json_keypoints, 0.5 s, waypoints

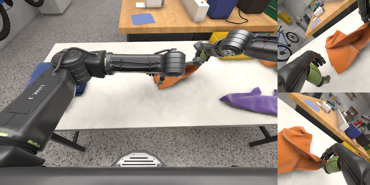R 560 -302 101, 8 0 -100, 100 -5 8, 2, tips 16 41 123, 20 59 125, 4 57 125, -13 53 121, -27 55 109. L 473 -92 82, 5 1 -100, -97 -22 -6, 42, tips 15 -18 124, 21 -75 126, 4 -75 125, -13 -77 121, -28 -78 110. Base. Head 0 55. Camera 95 -3 506, 57 0 -82, 0 -100 0
{"right": {"points": [550.2, -301.7, 220.5, 549.1, -301.7, 100.0, 571.0, -302.8, 101.8], "thumb": [16.4, 41.0, 122.7], "index": [20.3, 58.7, 125.2], "middle": [3.6, 57.3, 124.8], "ring": [-12.7, 53.1, 121.2], "little": [-27.5, 55.1, 108.8]}, "left": {"points": [466.4, -93.9, 201.9, 442.5, -99.0, 80.4, 503.2, -85.2, 83.9], "thumb": [14.9, -18.1, 124.3], "index": [21.0, -75.4, 125.6], "middle": [4.0, -75.5, 125.4], "ring": [-12.6, -76.8, 121.2], "little": [-27.5, -78.3, 109.7]}, "base": [0.0, 0.0, 0.000], "head": [-0.001, 0.961]}

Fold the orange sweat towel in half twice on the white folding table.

{"right": {"points": [553.9, -305.5, 221.5, 554.2, -305.2, 101.1, 574.1, -305.4, 102.8], "thumb": [16.7, 52.6, 118.5], "index": [20.1, 49.3, 122.1], "middle": [3.9, 54.3, 123.5], "ring": [-12.7, 53.0, 121.1], "little": [-27.4, 55.1, 108.9]}, "left": {"points": [468.6, -105.7, 196.7, 444.5, -111.2, 75.2, 505.0, -96.7, 78.5], "thumb": [14.8, -18.3, 124.3], "index": [21.0, -75.3, 125.6], "middle": [4.0, -75.4, 125.4], "ring": [-12.6, -76.6, 121.2], "little": [-27.5, -78.1, 109.7]}}
